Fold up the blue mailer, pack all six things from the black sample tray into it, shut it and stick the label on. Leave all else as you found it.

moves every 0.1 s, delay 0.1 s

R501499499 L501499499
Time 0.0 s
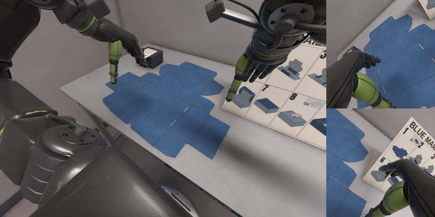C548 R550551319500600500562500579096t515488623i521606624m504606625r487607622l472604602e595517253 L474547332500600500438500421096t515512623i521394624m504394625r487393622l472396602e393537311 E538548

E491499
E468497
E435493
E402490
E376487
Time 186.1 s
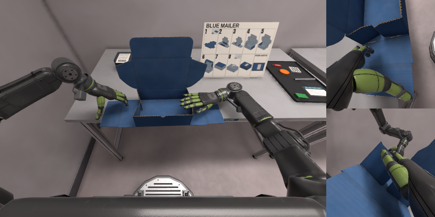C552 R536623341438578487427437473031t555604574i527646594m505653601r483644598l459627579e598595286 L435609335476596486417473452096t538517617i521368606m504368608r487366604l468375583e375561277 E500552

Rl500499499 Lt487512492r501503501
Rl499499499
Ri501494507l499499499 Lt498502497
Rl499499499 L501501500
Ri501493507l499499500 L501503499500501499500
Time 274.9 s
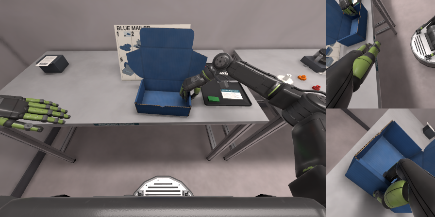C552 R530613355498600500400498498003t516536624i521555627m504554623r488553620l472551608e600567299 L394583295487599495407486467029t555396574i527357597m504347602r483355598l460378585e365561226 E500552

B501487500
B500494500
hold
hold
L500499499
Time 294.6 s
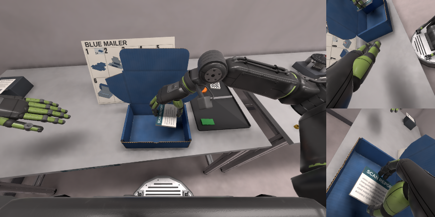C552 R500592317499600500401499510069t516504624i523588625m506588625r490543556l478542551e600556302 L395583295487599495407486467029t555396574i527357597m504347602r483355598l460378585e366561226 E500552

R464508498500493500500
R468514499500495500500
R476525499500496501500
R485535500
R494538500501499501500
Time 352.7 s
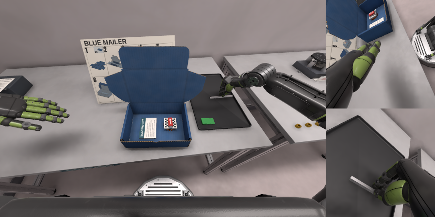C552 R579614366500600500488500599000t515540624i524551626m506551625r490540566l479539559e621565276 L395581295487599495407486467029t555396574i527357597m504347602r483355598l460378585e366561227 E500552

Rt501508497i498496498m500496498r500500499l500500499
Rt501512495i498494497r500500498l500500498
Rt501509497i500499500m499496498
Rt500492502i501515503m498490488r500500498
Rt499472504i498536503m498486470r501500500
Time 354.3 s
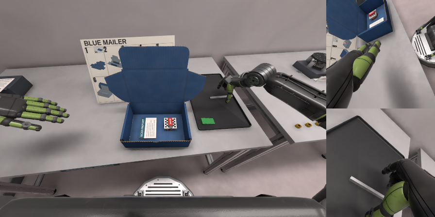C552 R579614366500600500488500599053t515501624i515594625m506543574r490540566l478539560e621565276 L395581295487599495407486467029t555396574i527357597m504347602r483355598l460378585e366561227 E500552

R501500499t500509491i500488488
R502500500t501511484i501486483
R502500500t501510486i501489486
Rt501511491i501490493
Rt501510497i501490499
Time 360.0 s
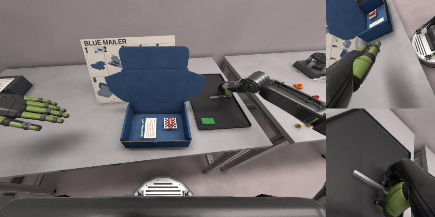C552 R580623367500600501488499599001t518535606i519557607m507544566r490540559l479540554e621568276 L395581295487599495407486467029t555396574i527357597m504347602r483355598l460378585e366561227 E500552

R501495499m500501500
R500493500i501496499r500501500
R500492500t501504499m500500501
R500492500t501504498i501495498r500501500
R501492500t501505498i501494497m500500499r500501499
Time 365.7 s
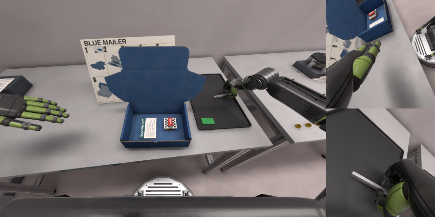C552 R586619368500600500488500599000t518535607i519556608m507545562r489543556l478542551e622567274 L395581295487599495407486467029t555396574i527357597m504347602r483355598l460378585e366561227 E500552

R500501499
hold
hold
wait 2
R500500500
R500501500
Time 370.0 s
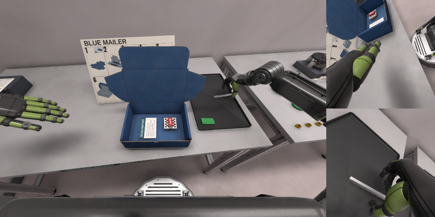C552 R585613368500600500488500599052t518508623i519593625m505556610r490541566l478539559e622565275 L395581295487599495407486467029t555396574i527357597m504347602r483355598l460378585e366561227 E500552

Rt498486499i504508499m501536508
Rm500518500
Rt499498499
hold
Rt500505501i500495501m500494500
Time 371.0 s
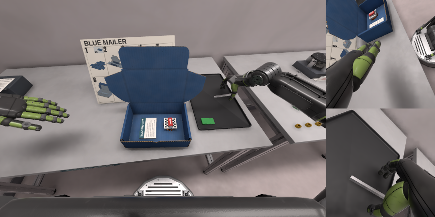C552 R585614368505600502487498599069t515506624i524590625m506590625r490541566l478539559e622565275 L395581295487599495407486467029t555396574i527357597m504347602r483355598l460378585e366561227 E500552

R501505499502500497500t500515500i500488500m500488500
R501506499501500498500t500511500i500488500m500488500
R501506499t500499500i500493500m500492500
R500504500t500502500i500498500m500498500
R500503500t500502500i500496500m500496500
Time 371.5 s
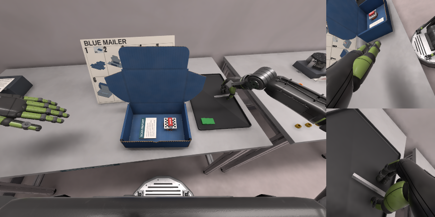C552 R585617367508600504487497599037t515521624i524572625m506573625r490541566l478539559e622566275 L395581295487599495407486467029t555396574i527357597m504347602r483355598l460378585e366561227 E500552

R500501499t501503500i500498500m500499500
Rt500502500i500497500m500497500
Rt501504500i500498500
Rt501508498i500496499m500496499r500500498l501500499
Rt501512497i499494498m500495498r500500497l501500497
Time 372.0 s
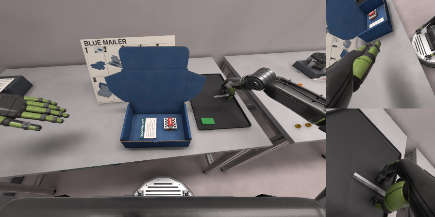C552 R585617367508600504487497599030t515524624i524569625m506570625r490541566l478539559e622567275 L395581295487599495407486467029t555396574i527357597m504347602r483355598l460378585e366561227 E500552

Rt500498500i500501500m500500501r500500501l500500501
Rm500502501r500500502
R500500500l500500502
R499501501
hold
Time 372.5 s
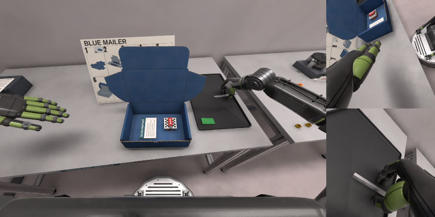C552 R585618368508600505487497599029t515525624i524569625m506569625r490541566l479539560e622567275 L395581295487599495407486467029t555396574i527357597m504347602r483355598l460378585e366561227 E500552

Rt500499501
hold
Rt501499501
Rt501505500i500496500m500495500
Rt501506500
Ri500496500m500495500
Rt501506500i500496500m500495500
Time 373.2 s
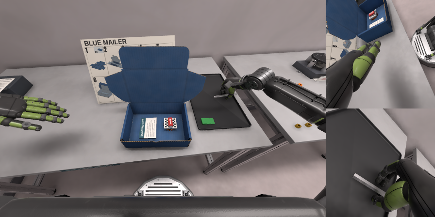C552 R585617368508600504487497599023t515528625i524566625m506565625r490541566l479539560e621567275 L395581295487599495407486467029t555396574i527357597m504347602r483355598l460378585e366561227 E500552

Rt500506500i500496500m500495500
Rt500506499i500495500m500495500
Rt500507499i500495500m500495500
Rt501506500i500495500m500495500
Rt501502500i500495500m500495500
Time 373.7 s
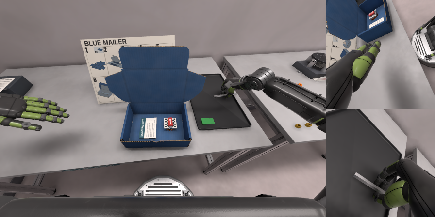C552 R585617368508600504487497599009t514534625i524559625m506558626r490541566l479539560e621567275 L395581295487599495407486467029t555396574i527357597m504347602r483355598l460378585e366561227 E500552

Ri500498500m500499500
Rt501507498i499498499m500497498r500500499
Rt502513496i499496498m500495497r500500497l500500497
Rt502517494i499494497m500493496l501500497
Rr500500497
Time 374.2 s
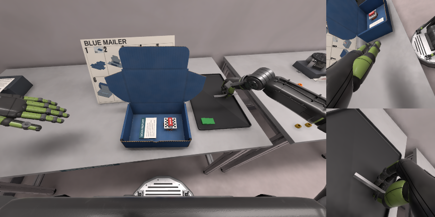C552 R585618368508600504487497599007t515535625i523557625m506557625r490541564l479539558e621567275 L395581295487599495407486467029t555396574i527357597m504347602r483355598l460378585e366561227 E500552

Rt501513496i499494498m499493497r500500497l501501497
Rm499497499
Rr500500497
R501499499t500497503i501504502m501499502r500500505l500499505
Rt500493503
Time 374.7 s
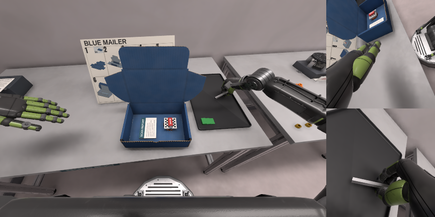C552 R585618368508600504487497599000t515545622i523554624m506552624r490541560l479540554e621567275 L395581295487599495407486467029t555396574i527357597m504347602r483355598l460378585e366561227 E500552

Rt500495501m500502501
Rt500504498i499496499m499497498r500500501l500501500
Rt501511496i499493498m499495497r500500497l500500498
Rt501514495i498492497m500493497l501500497
Rt501512496i499494498r500500497l501500497
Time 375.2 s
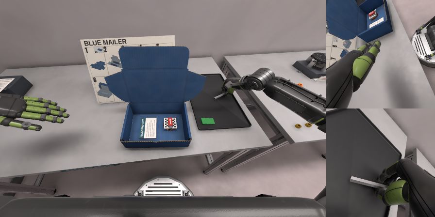C552 R585618368508600504487497599000t516544623i523553625m506551624r490541564l479539558e622567275 L395581295487599495407486467029t555396574i527357597m504347602r483355598l460378585e366561227 E500552

Rr500500497
Rt500505498i500497499m499498499r500500499
Rt500499500i500501500m499500500r500500501l500500502
Rt500497500i500503500m500502500l500500502
Rt500497500i500504500m500504500
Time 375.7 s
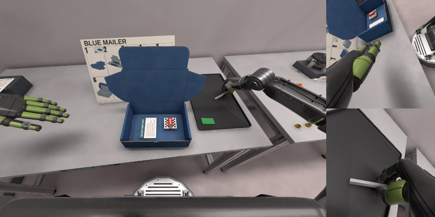C552 R585618368508600504487497599000t516543623i524553625m506551625r490540563l479539557e621567275 L395581295487599495407486467029t555396574i527357597m504347602r483355598l460378585e366561227 E500552

hold
hold
hold
Rt500499500i500502501
hold
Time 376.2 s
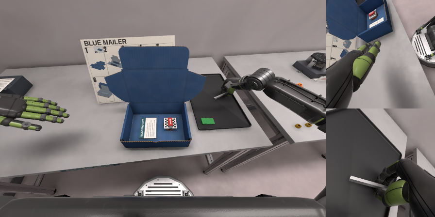C552 R585618368508600504487497599000t516541623i524556624m506555625r490541563l479539557e621567275 L395581295487599495407486467029t555396574i527357597m504347602r483355598l460378585e366561227 E500552

hold
hold
hold
hold
Rt500487501i501515500m500513500r500500501l500500501
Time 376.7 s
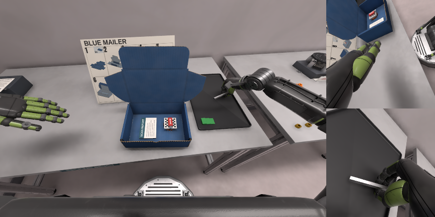C552 R585618368508600504487497599000t516540623i523557625m506555625r490541563l479539557e622567275 L395581295487599495407486467029t555396574i527357597m504347602r483355598l460378585e366561227 E500552

Rt499484501i501520500m500516500r500500502
Rt499485501i500521500l500500502
Rt499488501i499506500m500506501r500500502
Rt500490501i500497501
Rt500491500i500494500
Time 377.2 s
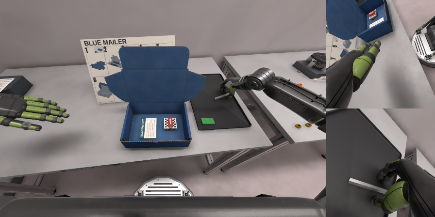C552 R585618368508600504487497599034t515525624i523577625m506571625r490540566l479539559e622567275 L395581295487599495407486467029t555396574i527357597m504347602r483355598l460378585e366561227 E500552

Rt501493500i500496500
hold
Rt501497501
Rt501498501
Rt501499501
Rt501500501
hold
R500499499t501500500
R500495500t501501500
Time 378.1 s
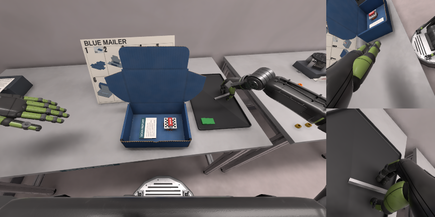C552 R585617368508600504487497599037t515520625i524571625m506571626r490540566l479539560e622567275 L395581295487599495407486467029t555396574i527357597m504347602r483355598l460378585e366561227 E500552

R501489500
R500484499501499500500t500502500
R500485499500494500500
R500490500499487499500
R500494501499483499500t499501500
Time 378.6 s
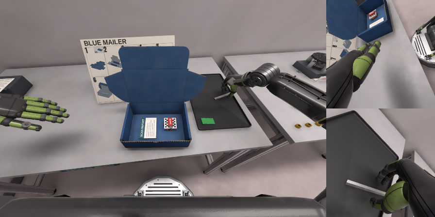C552 R585612367508600505483497599035t516521625i524571625m506571626r490540566l479539560e622565275 L395581295487599495407486467029t555396574i527357597m504347602r483355598l460378585e366561227 E500552

R500496500499482499500
R500497500499481500500
R499498500499481500500
R498498501499481499500
R498498501498481499500
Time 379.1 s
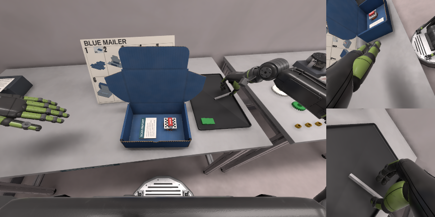C552 R584610368508600505451499587034t515522625i524571625m506571626r490540566l479539560e622564275 L395581295487599495407486467029t555396574i527357597m504347602r483355598l460378585e365561227 E500552

R499498501498482499500
R499499500499482499500
R499499500499481499500
R500498500499481499500e493498512
R500498500499481499500
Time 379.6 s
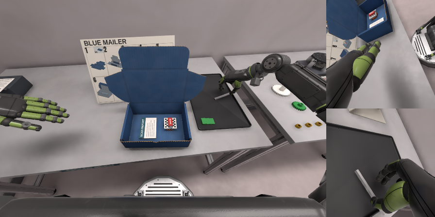C552 R583610368508600505424503565034t515522625i524571625m506571626r490540566l479539560e618566280 L395581295487599495407486467029t555396574i527357597m504347602r483355598l460378585e366561227 E500552

R501499500500482499500
R501500499500482499500
R501500499500481499500
R501500499500481499500
R500500499500482499500
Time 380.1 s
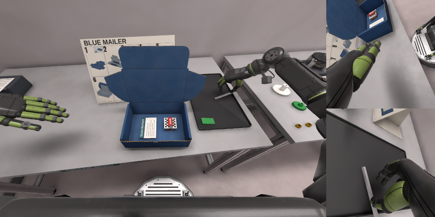C552 R583610369507599508405504531034t515522625i524571625m506571626r490540566l479539560e613565288 L395581295487599495407486467029t555396574i527357597m504347602r483355598l460378585e365561227 E500552

R500499499500482499500
R500499499500481499500
R500500499500481499500
R500500499500482499500
R500500499501482499500
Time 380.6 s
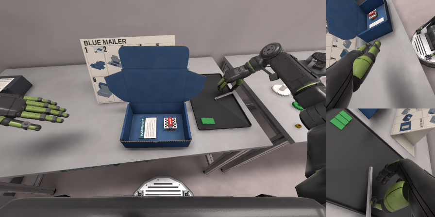C552 R583610369505599510400506496034t515522625i524571625m506571626r490540566l479539560e606564296 L395581295487599495407486467029t555396574i527357597m504347602r483355598l460378585e366561227 E500552

R501500499501483499500
R501500499500486499500
R501500499500489499500
R501499499500493499500
hold
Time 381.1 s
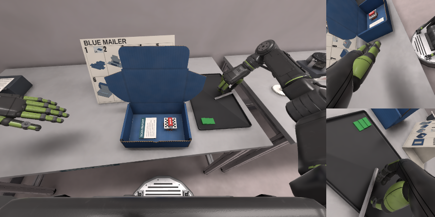C552 R583610368504599512405507471034t515522625i524571625m506571626r490540566l479539560e600563300 L395581295487599495407486467029t555396574i527357597m504347602r483355598l460378585e366561227 E500552

hold
R501500499500500500500
hold
R500499499
Rt500498500i500503500m500501500
Rt500485501i500519499m500511500r500499505l500499501
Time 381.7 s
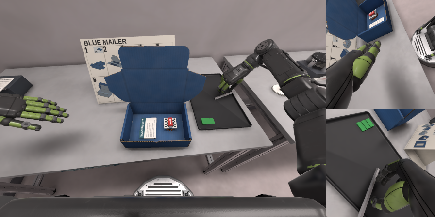C552 R583610369504599512405508469034t515522625i524571625m506571626r490540566l479539560e599563301 L395581295487599495407486467029t555396574i527357597m504347602r483355598l460378585e366561227 E500552

Rt497465498i499535495m500528498r498509529l500500515
Rt498452488i498549485m499544491r495545548l497520540
Rt501459483i497536486m498546484r496579536l492562539
Rt501474483i498523486r496575510l488582509
Rm499516490r502549490l492562488
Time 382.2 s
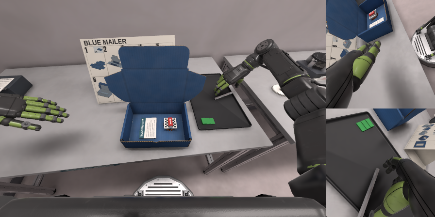C552 R583610369504599512405508469096t513475616i522620614m505615618r485580616l476559601e600563301 L395581295487599495407486467029t555396574i527357597m504347602r483355598l460378585e366561227 E500552

Rm500505496r503519491l499527483
Rt500499498i500502499r503508495l502508492
R501501499t501501501i500500501m500499501r501499502l502502498
R501505499t501504503i500498502m500498502l501500500
R501508499t501502502i500499500m500499500
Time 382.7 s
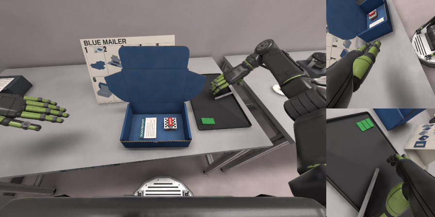C552 R584611369504599512405508469096t514464606i521630607m504630609r488629605l470623586e600563301 L395581295487599495407486467029t555396574i527357597m504347602r483355598l460378585e366561227 E500552

R501508499t500504503i500497502m500498501
R501508499t500501502i500497503m500497502
R500508499t500501501i500500501m500499501
R500505499t500505503i500498501m500498501
Rt500501500i500499500m499500500
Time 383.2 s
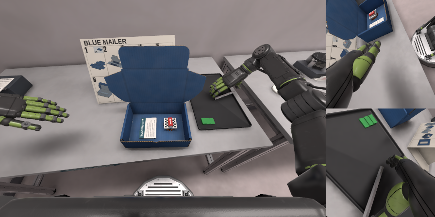C552 R584616368504599512405508469096t515468610i521626610m504627611r487627608l470622588e599565301 L395581295487599495407486467029t555396574i527357597m504347602r483355598l460378585e366561227 E500552

Rt500504503i500497502m500499501
Rt500506504i500496503m500498501
Rt500508505i500496503m500497501
Rt500495497i500502499m500500501
hold
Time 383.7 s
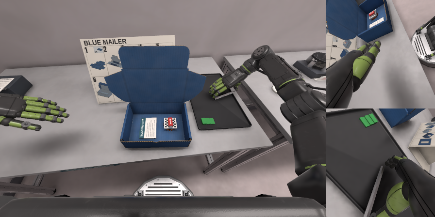C552 R584616368504599512405508469096t515475615i521622613m504624612r487627608l470622588e599565301 L395581295487599495407486467029t555396574i527357597m504347602r483355598l460378585e366561227 E500552

Rt500490493i500506496m500504498r500502498l499502498
hold
Rl500502498
hold
R501500499
R501501499
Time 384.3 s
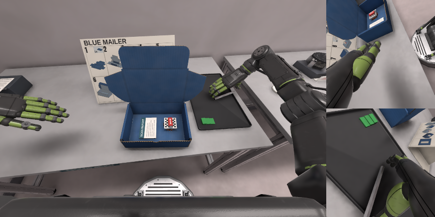C552 R584616368504599512405508469096t515466608i521628609m504628610r487629607l470624585e599565301 L395581295487599495407486467029t555396574i527357597m504347602r483355598l460378585e366561227 E500552

R500503500
R500503500
R500503499
R500502498
R500501499
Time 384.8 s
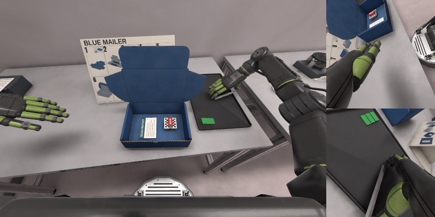C552 R584618369504599512405508469096t515466608i521628609m504628610r487629607l470624585e598566301 L395581295487599495407486467029t555396574i527357597m504347602r483355598l460378585e366561227 E500552

R501500499
hold
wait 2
Rt500506505i500495504m500495504r500495504l501495505
hold
Ri500495504m500495504r500495504l501496505
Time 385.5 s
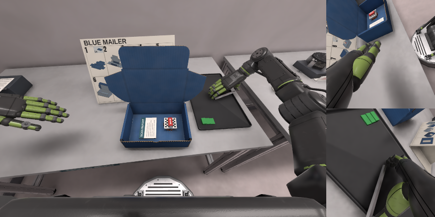C552 R584618369504599512405508469096t515468611i521626611m504626612r487626609l471620589e598566301 L395581295487599495407486467029t555396574i527357597m504347602r483355598l460378585e366561227 E500552

Ri500496503m500497503r500497503
Rl500501499
Rt500501501m500499501r500499501
Rt501500500i500498501m500498500
Ri501500500m500500499
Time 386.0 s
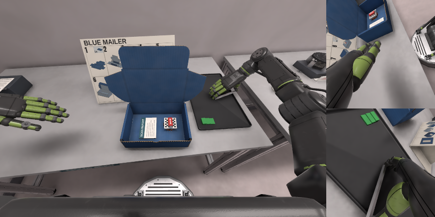C552 R584618369504599512405508469096t515472614i521621614m504622616r488622612l471618591e598566301 L395581295487599495407486467029t555396574i527357597m504347602r483355598l460378585e366561227 E500552

Rt500500499
Rt499500500m500501500
hold
Rt501500500
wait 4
R500500498500499501500
R500500498500498501500
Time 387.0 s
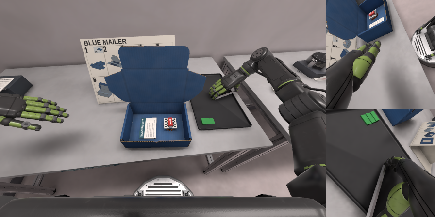C552 R584618369504599512405508469096t515473614i521620615m504622616r488622612l471618591e598566301 L395581295487599495407486467029t555396574i527357597m504347602r483355598l460378585e366561227 E500552

R501500498
R501499499500499500500
hold
R500499499
hold
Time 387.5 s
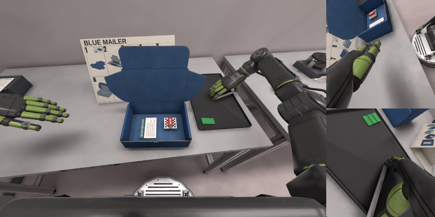C552 R584619368503599512406507467096t515473614i521621614m504622616r488622612l471618591e598566301 L395581295487599495407486467029t555396574i527357597m504347602r483355598l460378585e366561227 E500552

Rt500503502i500496503m500495504r500494504l500496504
Rt500505503
Ri500496503m500494503l500496504
Rt501502501i499499500m500498500r500497502l500497503
Rt501505502i499497501m500498499
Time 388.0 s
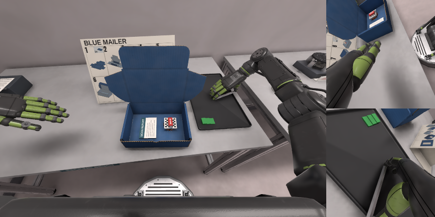C552 R584618368503599512406506467096t515475616i521619616m504619618r488616616l471613596e598566301 L395581295487599495407486467029t555396574i527357597m504347602r483355598l460378585e366561227 E500552

Rt501510504i499494502
Rt500509504m500498501
Rt500509504i500492504m500496502r500498501l500499500
Ri500491504
Rt500508503i500490505
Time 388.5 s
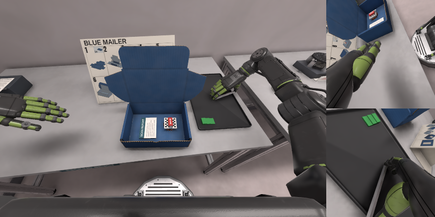C552 R584618368503599512406507467096t515478617i521620616m504618618r488614618l472609599e598566301 L395581295487599495407486467029t555396574i527357597m504347602r483355598l460378585e366561227 E500552

Rr500499501l500501499
hold
hold
hold
R500496499i499488505e502495500
R500492499
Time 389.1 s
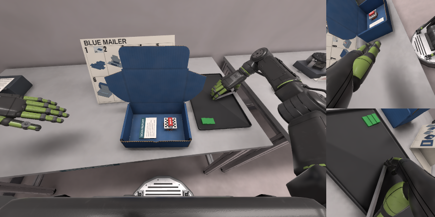C552 R584618368502599512406506467096t515479618i522620616m504617618r488613619l473606601e598566301 L395581295487599495407486467029t555396574i527357597m504347602r483355598l460378585e366561227 E500552

R500490499t499505502m500498501
R500490497
R500489497
R500489498
R500493499
